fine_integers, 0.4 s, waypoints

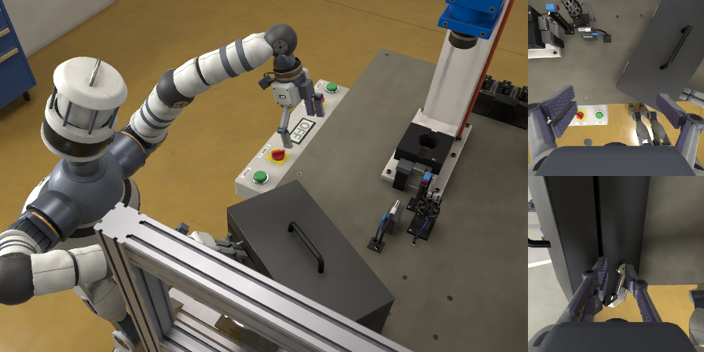R 426 39 127, 36 62 -69, -35 -60 -72, 29. L 467 299 351, 29 -1 -96, -4 -100 0, 120. Camera 826 -497 1138, -34 58 -74, 86 50 0
42593,3864,12690,-22701,6118,-2633,2934,46686,29930,35050,31049,-559,4593,11971

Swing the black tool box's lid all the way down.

42585,3847,12207,-22708,6118,-2632,2994,46700,29892,35035,31053,-574,4646,12000
